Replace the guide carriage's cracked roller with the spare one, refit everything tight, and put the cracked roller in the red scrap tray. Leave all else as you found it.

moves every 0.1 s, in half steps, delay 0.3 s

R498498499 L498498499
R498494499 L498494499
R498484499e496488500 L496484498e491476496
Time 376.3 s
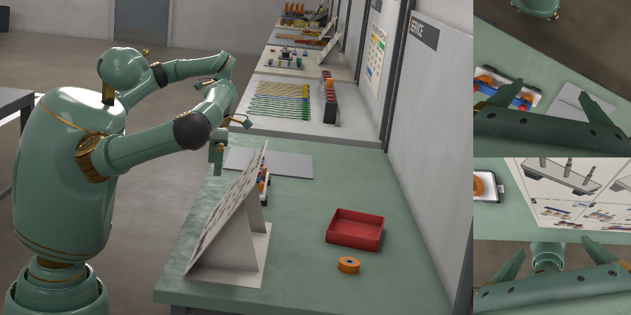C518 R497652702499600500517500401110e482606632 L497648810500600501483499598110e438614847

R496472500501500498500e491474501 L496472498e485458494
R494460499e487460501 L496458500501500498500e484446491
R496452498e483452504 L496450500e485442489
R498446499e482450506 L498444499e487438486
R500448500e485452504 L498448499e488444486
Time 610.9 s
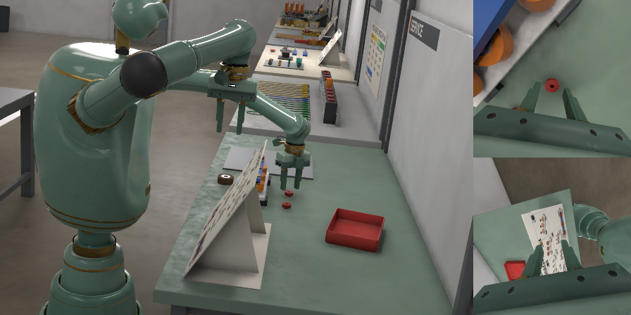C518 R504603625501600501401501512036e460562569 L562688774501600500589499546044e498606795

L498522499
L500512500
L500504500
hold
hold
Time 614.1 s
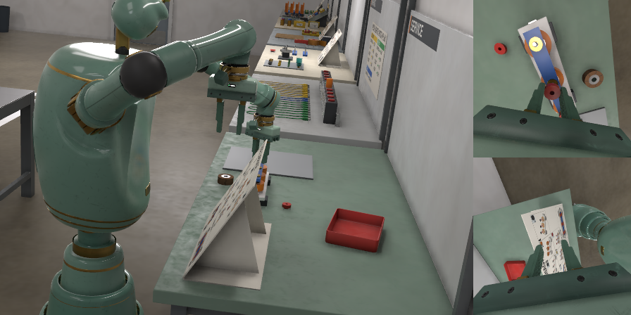C518 R504603625501600501401501512036e460562569 L535667777499600500423499563029e477590815

hold
L498500499
hold
L496504500
L496508500
L497510501
L500508500
L500508500
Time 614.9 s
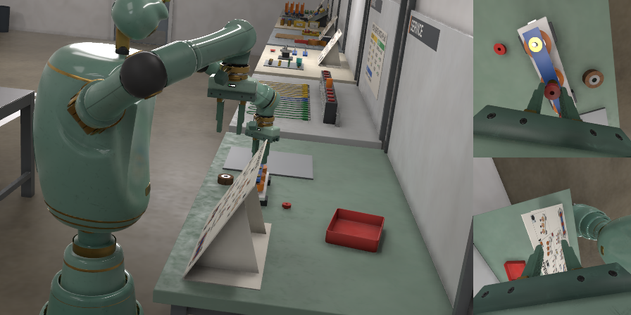C518 R504603625501600501401501512036e460562569 L534668777499600501423499564029e477590815

L498508499
L498508499
hold
L498498499500500500500
hold
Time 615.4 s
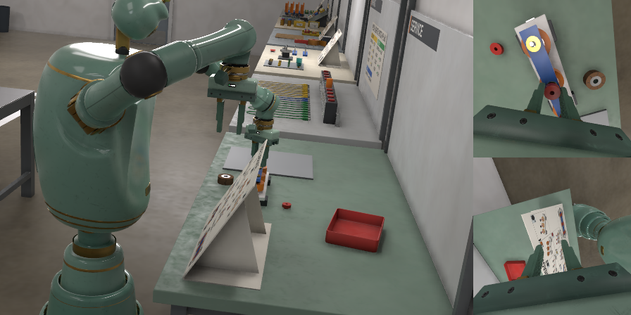C518 R504603625501600500401501512036e460562570 L535671777499600501423499564029e478591815

hold
hold
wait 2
L499498497498546499500
L499498497498592499500
L499498497500610500500
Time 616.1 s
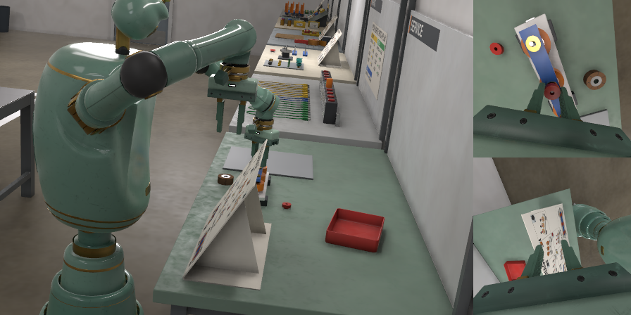C518 R504603625501600500401501512036e460562569 L535670777499600501423499564029e478591815

L499498497500610500500
L499498497497610501500
L498498499499612502500e500504500
L499498497500612500500
L499498497500610500500
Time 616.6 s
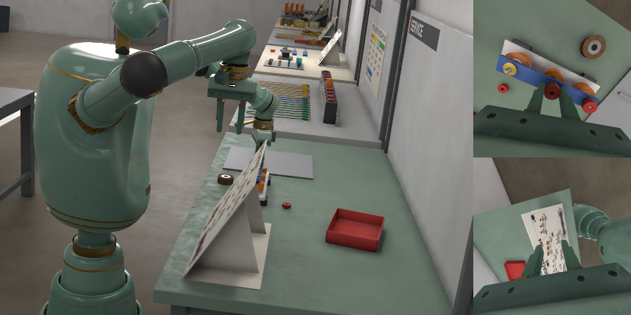C518 R504603625501600500401501512036e460562569 L534671777500600501507499600029e477594816

L499498497500610500500
L499498497500610500500
L499498497499610502500
L499498497499612502500e500504500
L499498497500610500500
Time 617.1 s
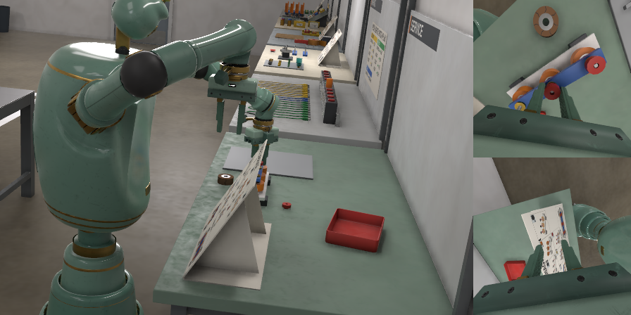C518 R504603625501600500401500512036e460562569 L534671777501600501590499544029e476597816

L499498497499608502500
L499498497499610502500
L499498497500610500500
L499498497500610500500e500502500
L499498497499610502500
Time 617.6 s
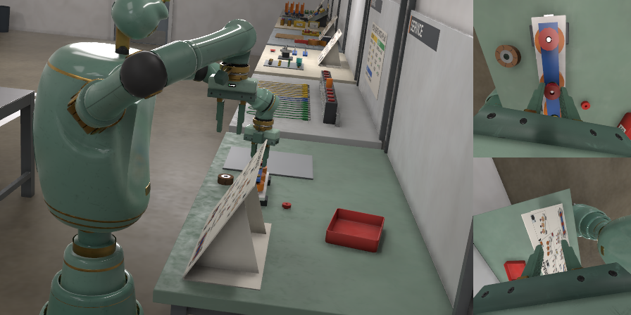C518 R504603625501600500401501512036e460562569 L534671777500600500583500444029e476599816

L499498497499610502500
L499498497500612500500
L499498497500610500500
L499498497500610500500
L499498497498610499500e500502500
